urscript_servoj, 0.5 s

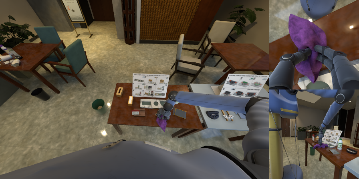R joints 53 50 -96 113 -67 -35 84, 487 -262 793, -1 -1 -100, 44 90 -2, 8, tips 0 -19 177, 15 10 174, -15 13 175. Torso joints 935. Base. Camera 128 -3 1742, 60 5 -80, 8 -100 -1
servoj([0.9302, 0.8746, -1.6758, 1.9769, -1.1666, -0.6036, 1.4637])
rq_move(242)
set_thumb([0.000, -0.019, 0.177])
set_index([0.015, 0.010, 0.174])
set_middle([-0.015, 0.013, 0.175])
set_torso([0.935])
set_base([0.000, 0.000, 0.0000])

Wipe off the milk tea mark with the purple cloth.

servoj([0.9235, 0.8724, -1.6793, 1.9732, -1.1484, -0.6044, 1.4561])
rq_move(255)
set_thumb([0.000, 0.000, 0.170])
set_index([0.015, -0.002, 0.169])
set_middle([-0.015, 0.000, 0.170])
set_base([0.000, 0.000, -0.0007])
